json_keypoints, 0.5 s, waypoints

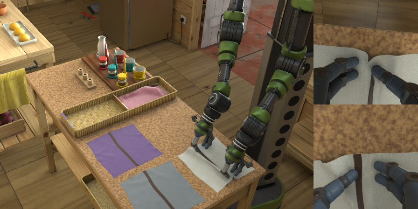R 409 202 17, -1 0 -100, -96 -27 1, 26, tips 0 -21 145, 12 21 147, -12 22 147. L 357 384 16, -2 0 -100, 96 27 -2, 19, tips 0 18 144, 12 -19 146, -12 -19 146. Base. Camera 1037 1248 1183, -28 -74 -61, -94 34 3
{"right": {"points": [410.1, 202.2, 137.1, 430.6, 208.5, 16.9, 386.5, 196.2, 17.4], "thumb": [0.0, -21.4, 145.3], "index": [11.5, 21.3, 146.9], "middle": [-11.5, 21.7, 147.0]}, "left": {"points": [358.9, 383.7, 136.2, 376.0, 389.0, 16.0, 338.0, 378.4, 16.5], "thumb": [0.0, 17.8, 144.1], "index": [11.5, -18.9, 146.0], "middle": [-11.5, -18.5, 146.0]}, "base": [0.0, 0.0, 0.000]}

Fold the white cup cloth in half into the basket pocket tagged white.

{"right": {"points": [407.2, 199.3, 131.4, 416.7, 202.3, 11.4, 396.9, 196.9, 11.5], "thumb": [0.0, -7.3, 140.3], "index": [11.5, 9.8, 142.8], "middle": [-11.5, 9.5, 142.9]}, "left": {"points": [357.3, 383.9, 131.7, 365.3, 385.7, 11.5, 346.0, 380.4, 11.8], "thumb": [0.0, 5.6, 139.9], "index": [11.5, -8.5, 142.7], "middle": [-11.5, -8.3, 142.7]}, "base": [0.1, -0.4, 0.000]}
